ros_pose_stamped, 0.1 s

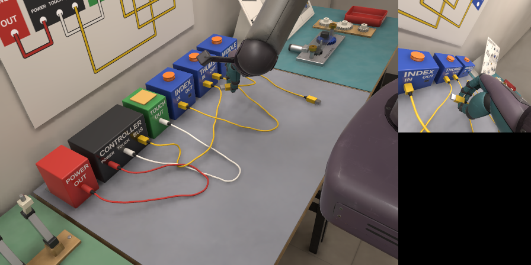R 531 -174 890, 27 -12 -96, 63 -73 26, 8, tips 15 34 124, 24 58 126, 6 57 125, -10 43 56, -22 42 51. Base. Camera 43 451 1394, 55 -54 -64, -75 -66 -8
pose: {position: {x: 0.5306, y: -0.1737, z: 0.8903}, orientation: {x: 0.925, y: 0.350, z: 0.106, w: 0.102}}
gripper: {position: 0.0080}
thumb: {thumb_x: 0.0146, thumb_y: 0.0342, thumb_z: 0.1243}
index: {index_x: 0.0236, index_y: 0.0577, index_z: 0.1260}
middle: {middle_x: 0.0058, middle_y: 0.0566, middle_z: 0.1251}
ring: {ring_x: -0.0100, ring_y: 0.0427, ring_z: 0.0560}
little: {little_x: -0.0219, little_y: 0.0422, little_z: 0.0507}
base: {forward: 0.0000, left: 0.0000, turn_left: 0.000}

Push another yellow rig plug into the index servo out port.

pose: {position: {x: 0.5575, y: -0.1491, z: 0.8780}, orientation: {x: 0.987, y: 0.141, z: 0.063, w: 0.038}}
gripper: {position: 0.0000}
thumb: {thumb_x: 0.0167, thumb_y: 0.0522, thumb_z: 0.1183}
index: {index_x: 0.0215, index_y: 0.0468, index_z: 0.1220}
middle: {middle_x: 0.0054, middle_y: 0.0480, middle_z: 0.1211}
ring: {ring_x: -0.0102, ring_y: 0.0430, ring_z: 0.0559}
little: {little_x: -0.0215, little_y: 0.0423, little_z: 0.0506}
